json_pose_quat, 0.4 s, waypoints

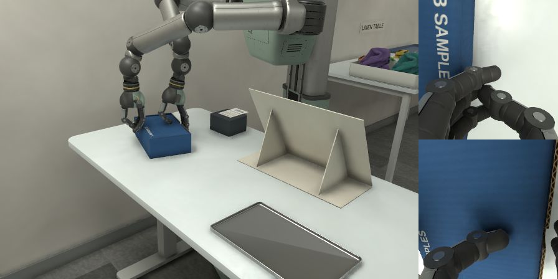R 486 -33 833, 26 1 -97, -96 -4 -26, 50, tips 0 11 130, 23 79 145, 0 78 145, -23 77 145. L 619 -28 832, 0 0 -100, 100 6 0, 0, tips 0 -2 141, 23 3 143, 0 -10 149, -23 1 144. Base. Camera 822 1363 1361, -32 -87 -38, -94 34 2
{"right": {"position": [0.486, -0.033, 0.833], "rotation": [0.096, -0.714, 0.687, -0.089], "gripper": 0.050, "thumb": [0.000, 0.011, 0.130], "index": [0.023, 0.079, 0.145], "middle": [0.000, 0.078, 0.145], "ring": [-0.023, 0.077, 0.145]}, "left": {"position": [0.619, -0.028, 0.832], "rotation": [0.003, -0.687, -0.727, 0.000], "gripper": 0.000, "thumb": [0.000, -0.002, 0.141], "index": [0.023, 0.003, 0.143], "middle": [0.000, -0.010, 0.149], "ring": [-0.023, 0.001, 0.144]}, "base": [0.000, 0.000, 0.000]}

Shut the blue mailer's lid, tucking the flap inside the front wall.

{"right": {"position": [0.485, -0.033, 0.830], "rotation": [0.097, -0.714, 0.687, -0.090], "gripper": 0.055, "thumb": [0.000, 0.005, 0.128], "index": [0.023, 0.078, 0.145], "middle": [0.000, 0.077, 0.145]}, "left": {"position": [0.617, -0.029, 0.828], "rotation": [0.002, -0.687, -0.726, -0.002], "thumb": [0.000, -0.008, 0.138], "index": [0.023, 0.004, 0.143], "middle": [0.000, 0.004, 0.142], "ring": [-0.023, 0.002, 0.144]}}
